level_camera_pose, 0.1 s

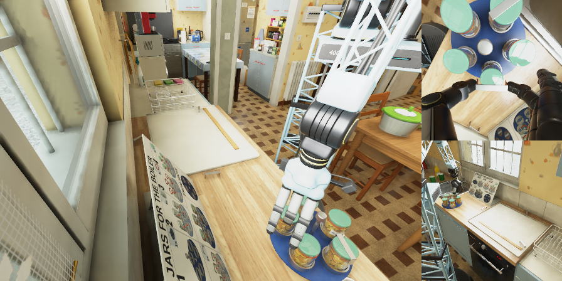R 245 464 336, 0 100 0, -55 0 -84, 58, tips 0 -42 168, 30 101 174, 0 39 169, -30 95 176. Camera 589, 1 57 82, 100 -2 0
R561616334500600500445500416058t500500500i500500500m500500500r500500500

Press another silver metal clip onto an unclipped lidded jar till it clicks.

R561618334500600500445500416043t500512497m500482495
